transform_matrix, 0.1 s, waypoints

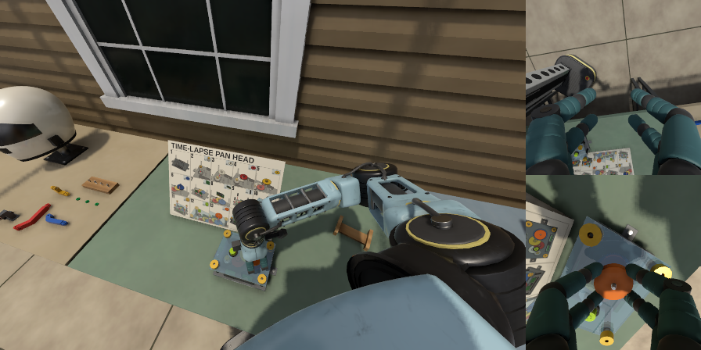R 300 -114 93, -1 0 -100, -97 26 0, 24, tips 21 -19 130, 19 21 130, -19 20 130, -19 -20 130. L 234 473 371, 1 0 -100, 82 57 0, 40, tips 19 28 131, 19 -28 131, -19 -28 131, -19 27 131. Base. Head -30 48. Camera 117 -37 676, 58 -34 -74, -50 -87 0
right matrix: -0.262 -0.965 -0.005 0.300 -0.965 0.262 -0.002 -0.114 0.003 0.005 -1.000 0.093; gripper: 0.024; thumb: 0.021 -0.019 0.130; index: 0.019 0.021 0.130; middle: -0.019 0.020 0.130; ring: -0.019 -0.020 0.130
left matrix: -0.573 0.820 0.005 0.234 0.820 0.573 -0.002 0.473 -0.005 0.003 -1.000 0.371; gripper: 0.040; thumb: 0.019 0.028 0.131; index: 0.019 -0.028 0.131; middle: -0.019 -0.028 0.131; ring: -0.019 0.027 0.131
base: 0.000 0.000 0.000
head: -0.524 0.838

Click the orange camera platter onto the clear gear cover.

right matrix: -0.264 -0.964 -0.002 0.302 -0.964 0.264 -0.004 -0.115 0.005 0.001 -1.000 0.100; gripper: 0.009; thumb: 0.018 0.004 0.119; index: 0.019 -0.014 0.111; middle: -0.019 -0.015 0.111; ring: -0.019 0.016 0.110
left matrix: -0.567 0.823 0.005 0.236 0.823 0.567 -0.003 0.472 -0.006 0.003 -1.000 0.371; ring: -0.019 0.029 0.131
head: -0.511 0.839
